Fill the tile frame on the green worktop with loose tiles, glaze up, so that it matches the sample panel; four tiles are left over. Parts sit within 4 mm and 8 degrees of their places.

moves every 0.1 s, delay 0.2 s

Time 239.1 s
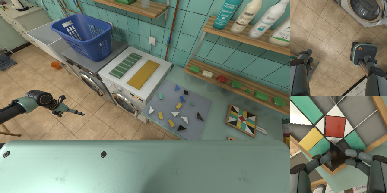C560 R681693237501600499584500555028t500476629i512521630m488521630e630576221 L372661312496600500600504499126t500575645i512426647m488426647e360566242

R501500498500503500500
R500499500
hold
hold
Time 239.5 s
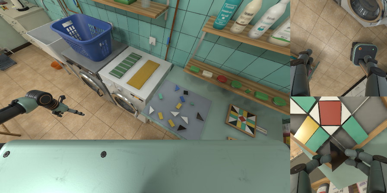C560 R683693233501600499587499549028t500476629i512521630m488521630e628580221 L372661312496600500600504499126t500575645i512426647m488426647e360566242

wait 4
R499499501
hold
R500499500
hold
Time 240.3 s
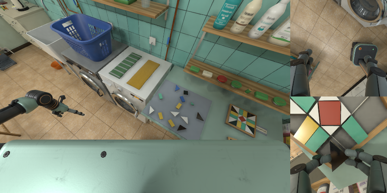C560 R683693233502600499587499548028t500476629i512521630m488521630e629579221 L372661312496600500600504499126t500575645i512426647m488426647e360566242

hold
R499501500t500502500m500498500
R499502500
R499503500t500501500i500497499
R500504500i500498499m500499500
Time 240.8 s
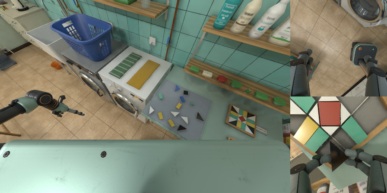C560 R683693233502600499587499549028t500476629i512521630m488521630e629580221 L372661312496600500600504499126t500575645i512426647m488426647e360566242

R500504500
R500502500
R500500500500501500500
R500500500500502500500
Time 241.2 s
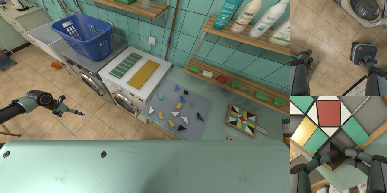C560 R683695233501600499587499549028t500475630i512521630m488520631e627582221 L372661312496600500600504499126t500575645i512426647m488426647e360566242

hold
hold
hold
R500499499500501500500
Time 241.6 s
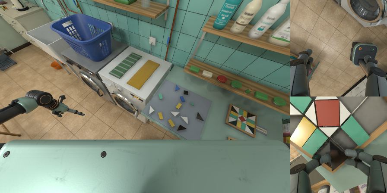C560 R683696233501600499588499547028t500475630i512521630m488520631e627583221 L372661312496600500600504499126t500575645i512426647m488426647e360566242

R500499499500502500500
R500499499500501500500
R500499500500499500500
hold
R499499500500499500500
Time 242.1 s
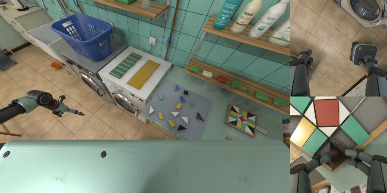C560 R683696233501600499589499546028t500475630i512521630m488520631e627583221 L372661312496600500600504499126t500575645i512426647m488426647e360566242

hold
hold
R500499499500501500500
hold
hold
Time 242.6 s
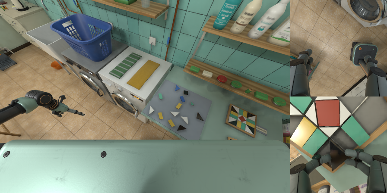C560 R683696233501600499588499547028t500475630i512521630m488520631e627583221 L372661312496600500600504499126t500575645i512426647m488426647e360566242

R500500499500499500500
hold
hold
R500499500
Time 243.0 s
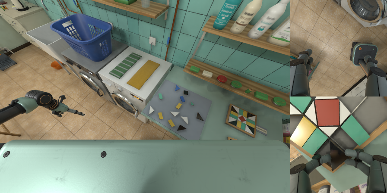C560 R683696233501600499588499547028t500475630i512521630m488520631e627583221 L372661312496600500600504499126t500575645i512426647m488426647e360566242

hold
Ri500499499
Rt500501500i500499500
Rt500499500i500501500m500501500
Rt500498500i500502500m500502500
Rt500496500i500504500m500504500
Rt500495500i500505500m500505500
